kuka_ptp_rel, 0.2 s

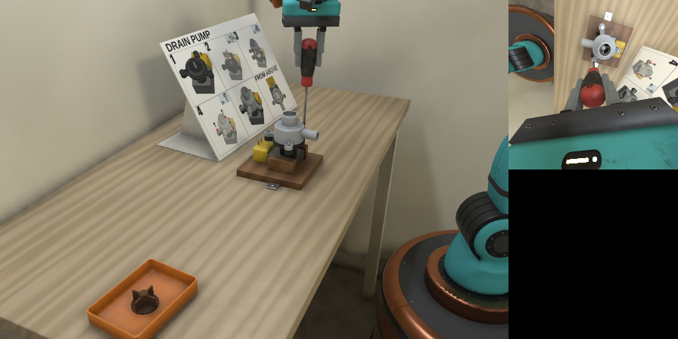R joints -4 -12 102 0 90 85, 530 36 249, 0 0 -100, 99 16 0, 32. Camera 508 1040 526, 12 -87 -48, -99 -13 0

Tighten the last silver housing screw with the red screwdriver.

PTP_REL {A1 -0.02, A2 0.12, A3 -0.10, A4 -0.03, A5 -0.19, A6 16.55}
GRIP(21.8)
